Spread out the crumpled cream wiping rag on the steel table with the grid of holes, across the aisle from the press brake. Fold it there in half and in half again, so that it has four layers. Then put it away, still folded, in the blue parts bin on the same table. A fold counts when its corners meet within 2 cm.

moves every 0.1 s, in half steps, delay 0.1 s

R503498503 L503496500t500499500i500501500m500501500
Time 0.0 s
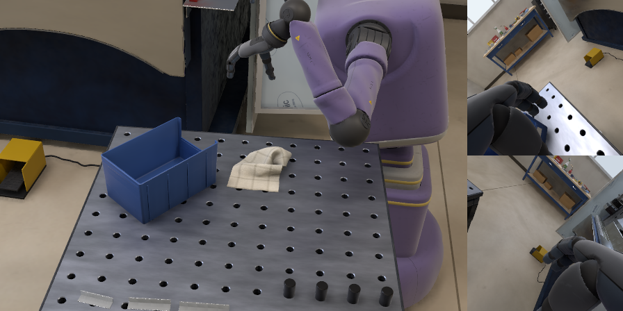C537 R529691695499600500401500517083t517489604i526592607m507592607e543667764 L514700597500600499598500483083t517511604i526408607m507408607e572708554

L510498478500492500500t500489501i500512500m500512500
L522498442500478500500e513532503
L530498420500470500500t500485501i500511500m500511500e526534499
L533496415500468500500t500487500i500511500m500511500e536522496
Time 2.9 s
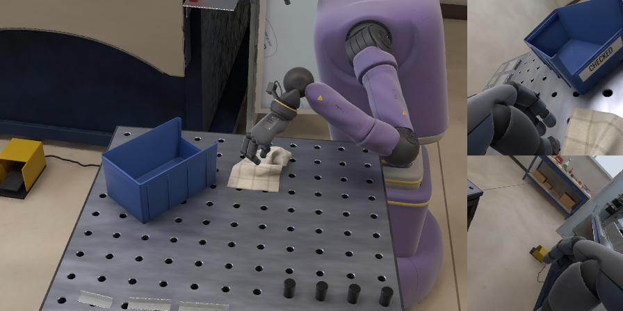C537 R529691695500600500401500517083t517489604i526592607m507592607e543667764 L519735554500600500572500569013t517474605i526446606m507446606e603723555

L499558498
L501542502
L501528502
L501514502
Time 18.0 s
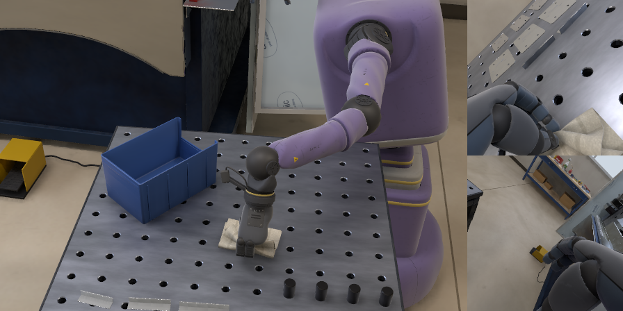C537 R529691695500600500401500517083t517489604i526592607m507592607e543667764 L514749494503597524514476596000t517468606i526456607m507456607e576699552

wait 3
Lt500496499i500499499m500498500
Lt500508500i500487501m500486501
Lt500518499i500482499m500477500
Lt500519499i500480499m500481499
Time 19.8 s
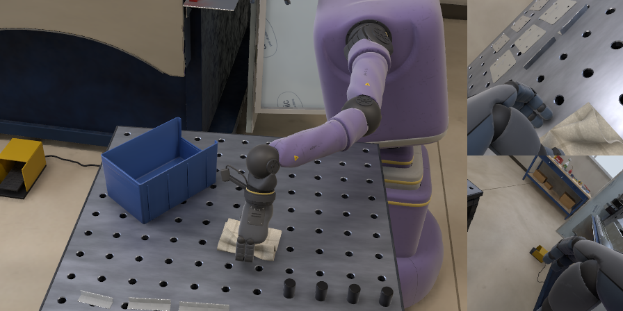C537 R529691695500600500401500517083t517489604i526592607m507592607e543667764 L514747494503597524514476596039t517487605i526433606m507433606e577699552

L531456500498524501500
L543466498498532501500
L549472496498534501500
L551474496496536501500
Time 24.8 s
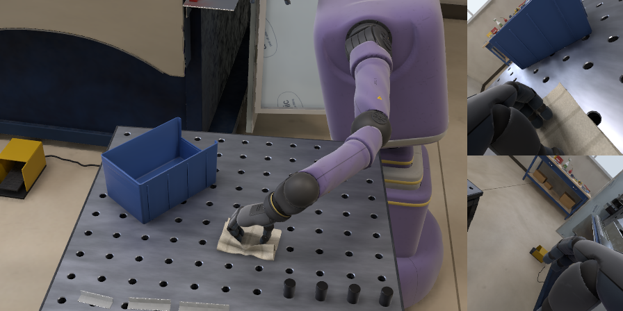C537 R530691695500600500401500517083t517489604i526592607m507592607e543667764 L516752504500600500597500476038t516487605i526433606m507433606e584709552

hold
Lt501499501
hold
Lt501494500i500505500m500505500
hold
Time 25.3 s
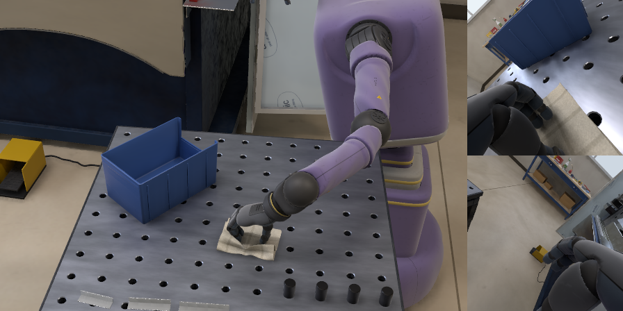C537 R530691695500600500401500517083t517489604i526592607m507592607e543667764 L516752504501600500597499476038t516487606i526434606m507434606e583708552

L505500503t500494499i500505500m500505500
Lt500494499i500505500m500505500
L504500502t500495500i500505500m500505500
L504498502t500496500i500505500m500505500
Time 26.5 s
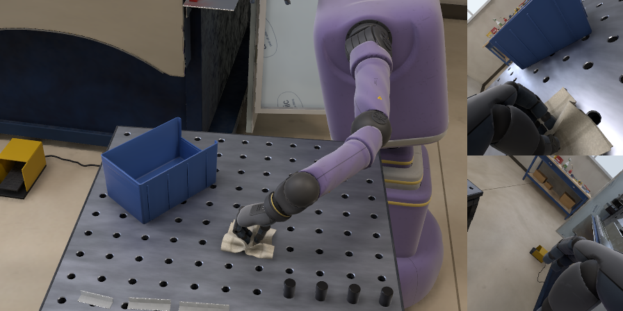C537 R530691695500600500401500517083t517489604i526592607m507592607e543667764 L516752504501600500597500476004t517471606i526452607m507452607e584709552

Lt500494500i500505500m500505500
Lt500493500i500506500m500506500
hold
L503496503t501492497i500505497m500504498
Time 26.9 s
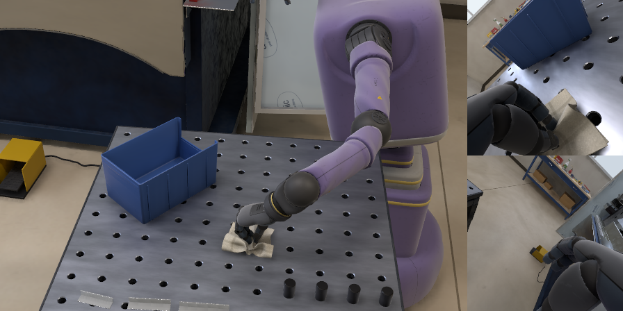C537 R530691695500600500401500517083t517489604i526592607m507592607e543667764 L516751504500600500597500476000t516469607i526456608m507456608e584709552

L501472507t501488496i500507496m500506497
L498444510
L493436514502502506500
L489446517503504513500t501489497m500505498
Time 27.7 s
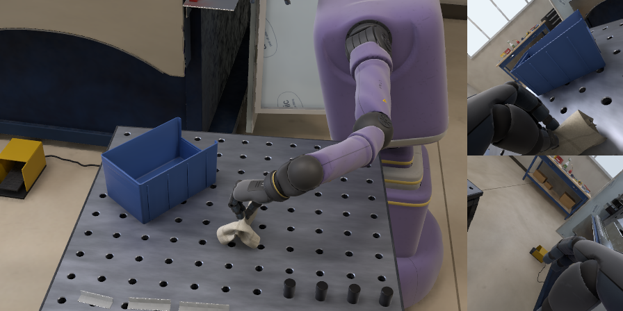C537 R529691695500600500401500517083t517489604i526592607m507592607e543667764 L510737509481598507594520472000t517468607i526456608m507456608e585709552

L481482524510508534500
L481482524510508534500e501522504
L478482524511508535500e497516503
L480482522511508532500e492518506
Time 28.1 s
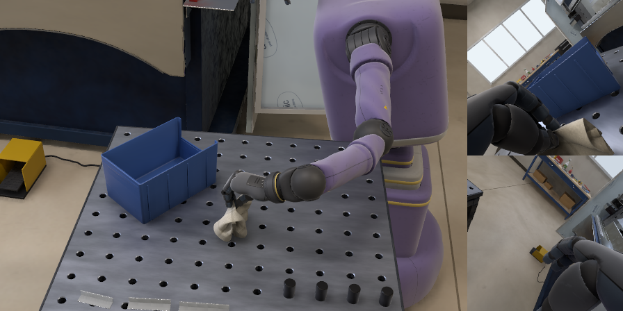C537 R530691695500600500401500517083t517489604i526592607m507592607e543667764 L504734515458589516584545469000t517468607i526456608m507456608e586715553

L489488515507506520500
L498494507502502509500
hold
L504496502
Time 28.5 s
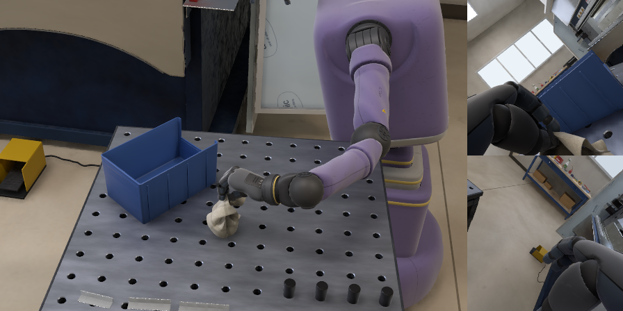C537 R529691695500600500401500517083t517489604i526592607m507592607e543667764 L501732517448583521576556469000t517468607i526456608m507456608e585718554

hold
hold
hold
L514518498
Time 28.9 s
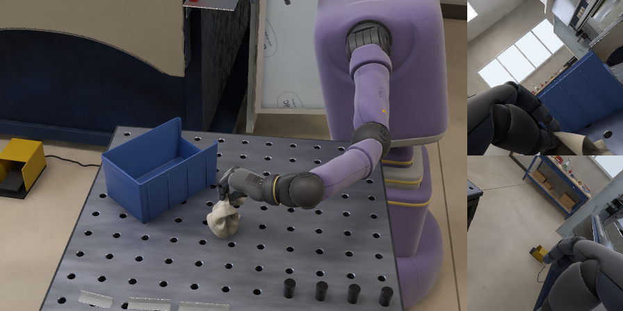C537 R529691695500600500401500517083t517489604i526592607m507592607e543667764 L501732517448583521576556469000t517468607i526456608m507456608e585718554

L523538494
L529542491
L534536490
L537532488
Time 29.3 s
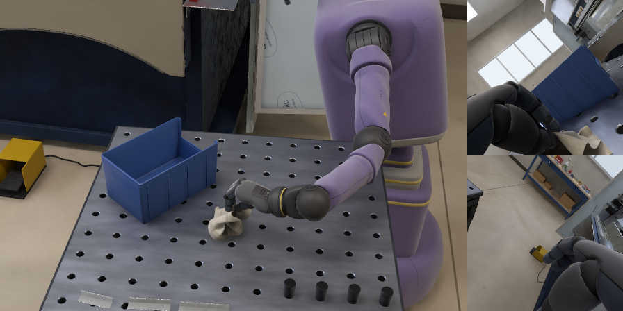C537 R529691695500600500401500517083t517489604i526592607m507592607e543667764 L506740515448583521576556469000t517468607i526456608m507456608e587721554

L537528488
L538522486
L541518487
L541516487
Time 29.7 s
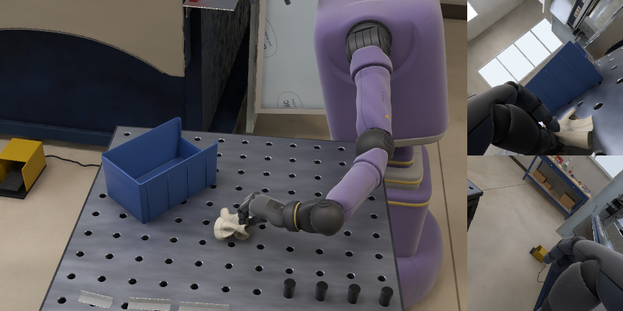C537 R529691695500600500401500517083t517489604i526592607m507592607e543667764 L514747512448583521576556469000t517468607i526456608m507456608e588723555

L538514486
L525506492
hold
hold
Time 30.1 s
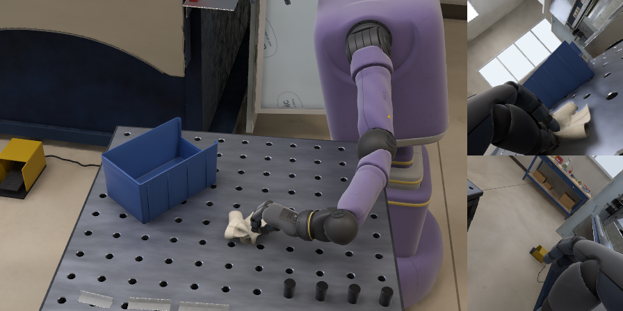C537 R530691695500600500401500517083t517489604i526592607m507592607e543667764 L520749509448583522576556469000t517468607i526456608m507456608e590723555

hold
hold
hold
L501496502
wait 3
Lt501491497i500505497m500503498
Lt500499499i500497499m500496499
Lt500508499i500488499m500491498
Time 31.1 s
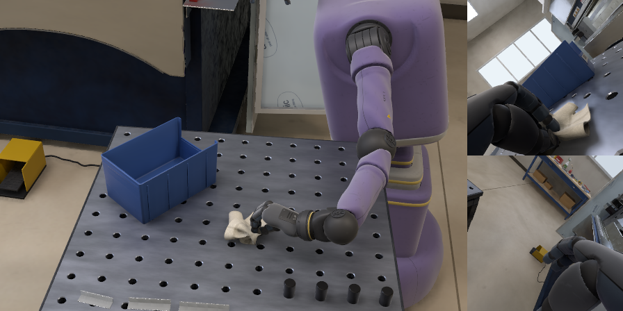C537 R529691695500600500401500517083t517489604i526592607m507592607e543667764 L520749509448583521577556469000t517468607i526456608m507456608e589723555

Lt500511499i500486499m500487499
Lm500488499
Lm500494500
hold
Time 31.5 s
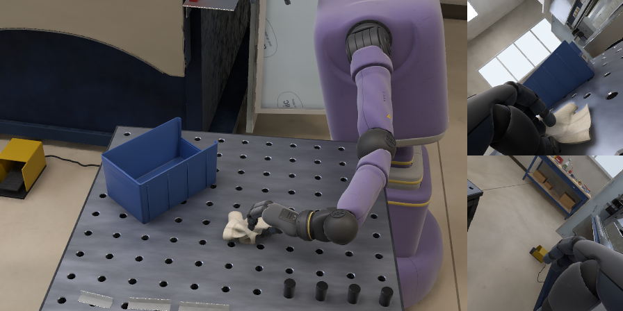C537 R529691695500600500401500517083t517489604i526592607m507592607e543667764 L520750509448583521577556469018t517476606i526443607m507443607e589723555

hold
hold
hold
L510488499
L523476494
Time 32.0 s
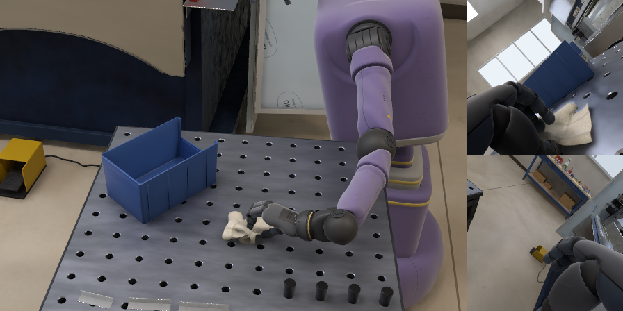C537 R529691695500600500401500517083t517489604i526592607m507592607e543667764 L520749509448583521577556469022t517478606i526441607m507441607e589723555

L532466491
L532462491499496498500
L527462495500490494500e540496501
L522460498501480489500e554500502
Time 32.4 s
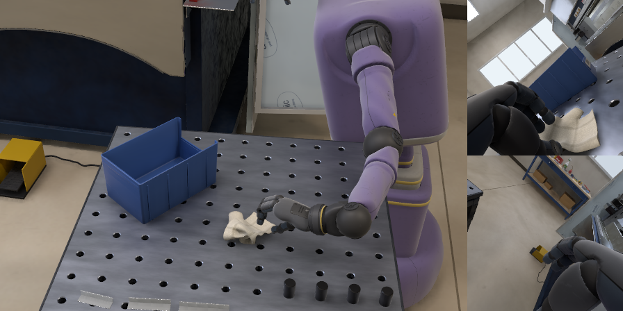C537 R530691695500600500401500517083t517489604i526592607m507592607e543667764 L526743507448583520578555470022t517478606i526441607m507441607e593721554

L517456499501474486500
L516452500501472486500
L514454498501470486500
L513454500501470486500
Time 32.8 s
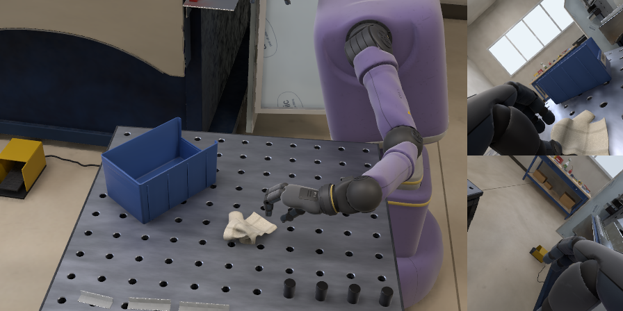C537 R530691695500600500401500517083t517489604i526592607m507592607e543667764 L530734506455588510588546487022t517478606i526441607m507441607e605721555

L513454500501472486500
L513454500501472486500
L514456498500470484500
L514456498500470484500
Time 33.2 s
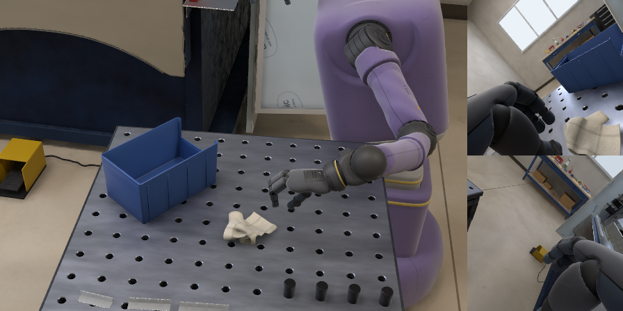C537 R529691695500600500401500517083t517489604i526592607m507592607e543667764 L533724505463593501593536508022t517478606i526441607m507441607e612718556

L513454500501472486500e507478496
L513454500501472486500e496484495
L513454500500472484500e489484493
L514454498500472484500e484486493
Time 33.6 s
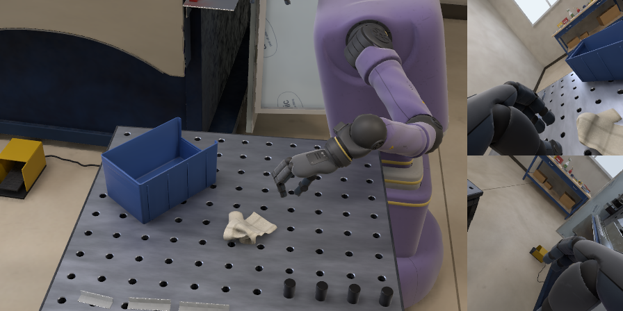C537 R529691695500600500401500517083t517489604i526592607m507592607e543667764 L536715504475597495592526529022t517478606i526441607m507441607e615713555

L512464498501476489500e481490493
hold
hold
L504496502
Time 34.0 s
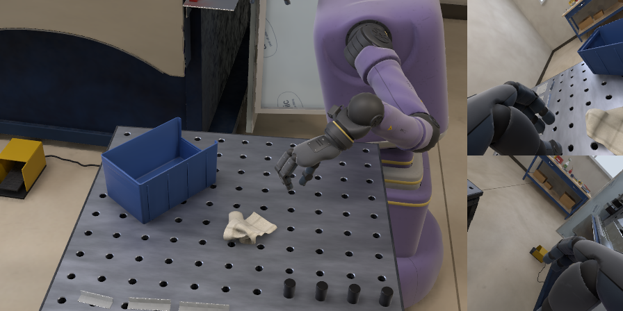C537 R529691695500600500401500517083t517489604i526592607m507592607e543667764 L537709503482598492589520541022t517478606i526441607m507441607e613711554

hold
L492514509502494496500
L475546521505480491500
L463570531508472488500e494524505
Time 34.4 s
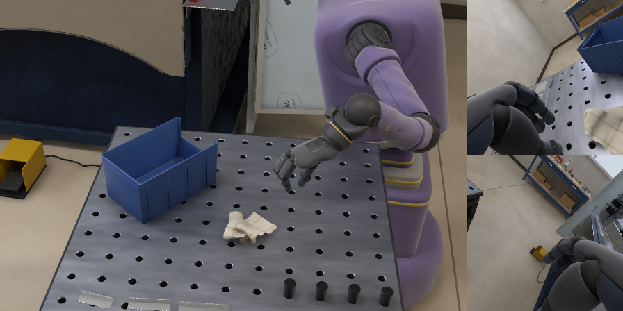C537 R530691695500600500401500517083t517489604i526592607m507592607e543667764 L536712504484598492588518545022t517478606i526441607m507441607e613712554

L460576533509468489500e486524502
L460574533509468489500
L462574532508470488500
L465572530508472488500
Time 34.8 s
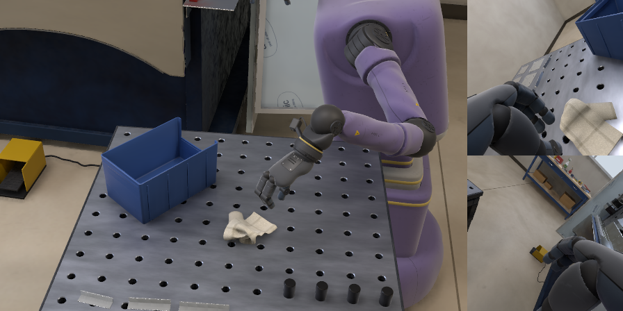C537 R529691695500600500401500517083t517489604i526592607m507592607e543667764 L527729511494600496576507565022t517478606i526441607m507441607e611715555

L469570526508474491500
L479564518505480493500
L492556509
L500546506
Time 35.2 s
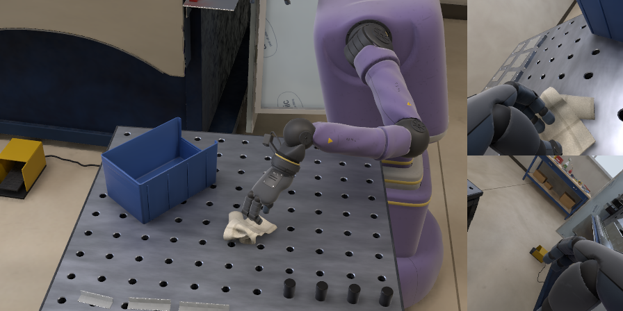C537 R529691695500600500401500517083t517489604i526592607m507592607e543667764 L521745516501600500564499577022t517478606i526441607m507441607e607715554

L501534502
L501520502
hold
hold
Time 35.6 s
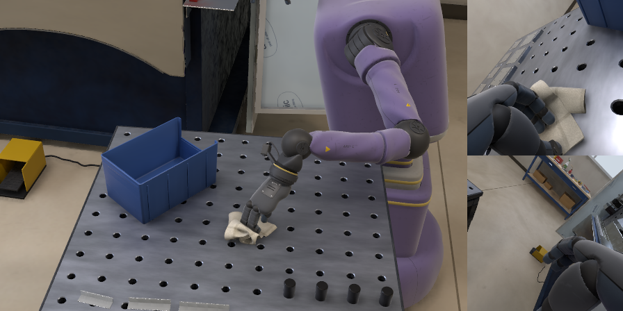C537 R530691695500600500401500517083t517489604i526592607m507592607e543667764 L521751516500600500564500577021t516478605i526442606m507442606e608717554

Lt501500500
hold
Lt500495500i500504500m500504500
L506502500
L506500500i500504500m500504500
Lt500496500i500504500m500504500e502494499
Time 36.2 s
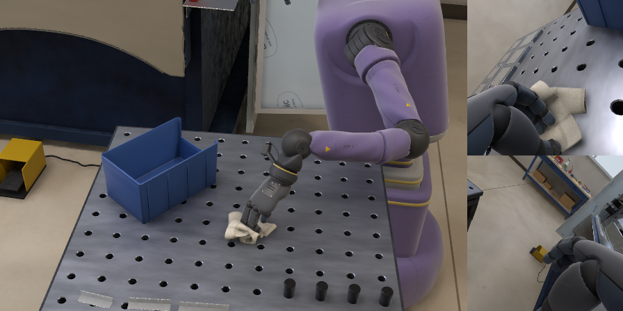C537 R529691695500600500401500517083t517489604i526592607m507592607e543667764 L521751516500600500564500577016t516476605i526445606m507445606e608717554

Lt500496500i500504500m500504500
L503498500t500496500i500504500m500504500
Lt500496500i500504500m500504500
Lt500496500i500504500m500504500
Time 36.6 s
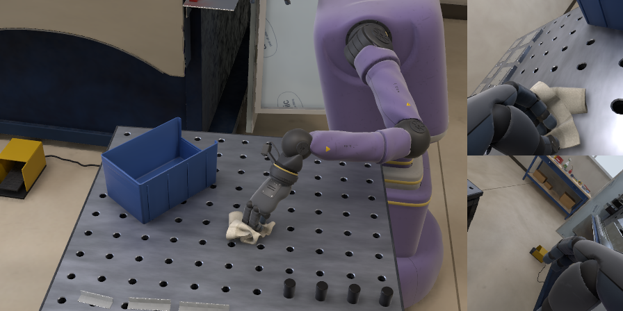C537 R530691695500600500401500517083t517489604i526592607m507592607e543667764 L521751516501600500564500577007t516471605i526449606m507449606e608716554

Lt500496500i500504501m500504501
Lt500496500i500504501m500504501
Lt500495500i500504500m500504500
Lt500494500i500506500m500506500
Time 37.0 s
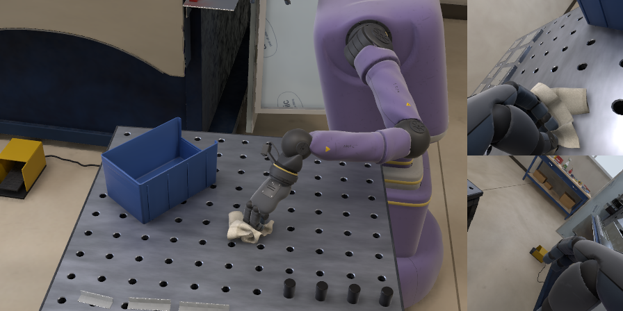C537 R530691695500600500401500517083t517489604i526592607m507592607e543667764 L521751516500600500564500577000t516468606i526454607m507454607e608716554

hold
Lt501493498i500504498m500503499
L503492500t501488496i500507496m500505497
L500466494
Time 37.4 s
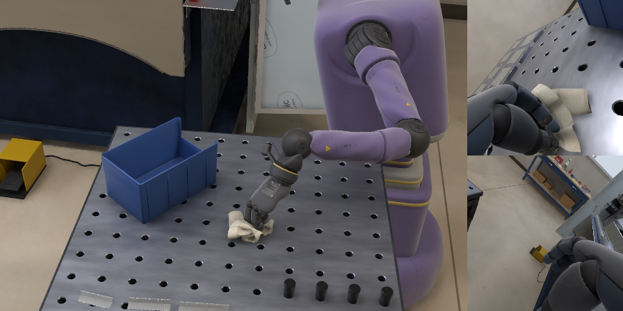C537 R530691695500600500401500517083t517489604i526592607m507592607e543667764 L521750516500600500564500577000t516469607i526456608m507456608e608716554

L495438488t501489497i500507497m500505498
L494424487
L496422485498496501500i500506497
L494416484494486505500e472476492
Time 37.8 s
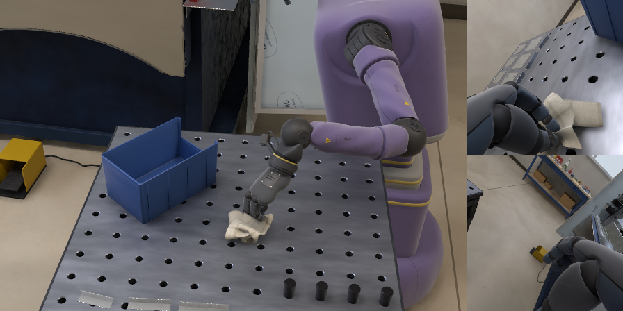C537 R529691695500600500401500517083t517489604i526592607m507592607e543667764 L520740513501600500564499577000t516468607i526456608m507456608e604714553

L493410485490476506500i500506497e472470492
L493406485488470507500
L493404485488470507500
L496402485488470505500
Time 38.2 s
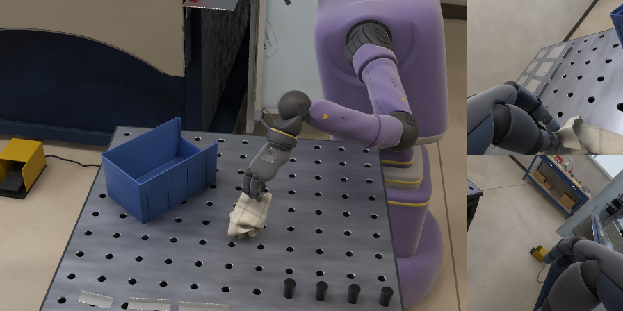C537 R530691695500600500401500517083t517489604i526592607m507592607e543667764 L518722509497600494551507586000t516468607i526456608m507456608e598708551

L497402487488470505500
L498402488488472505500
L501414492490476503500
L503450497493486501500
